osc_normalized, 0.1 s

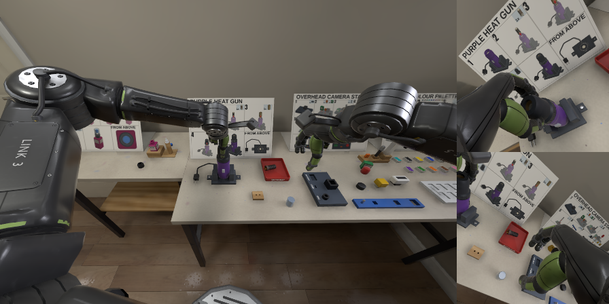R 471 -121 248, 0 0 -100, 98 21 0, 56, tips 15 11 124, 24 82 125, 7 82 125, -10 41 66, -21 39 59. L 539 146 165, 0 0 -100, -97 -25 0, 35, tips 14 -22 124, 24 -72 125, 6 -72 125, -10 -41 58, -21 -40 53. Base. Camera 105 20 549, 74 18 -65, 23 -97 0

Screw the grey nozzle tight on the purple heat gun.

[0.000, 0.002, 0.000, 0.000, 0.000, 0.000, -0.16, 0.000, 0.000, 0.000, 0.000, 0.000, 0.000, 0.000, 0.000, 0.000, 0.000, 0.000, 0.000, 0.000, 0.000, 0.000, 0.000, 0.000, 0.000, -0.010, 0.000, -0.277, 0.58, 0.000, 0.000, 0.000, 0.000, 0.000, 0.000, 0.000, 0.000, 0.000, 0.000, 0.000, 0.000, 0.000, 0.000, 0.000, 0.000, 0.000, 0.000]
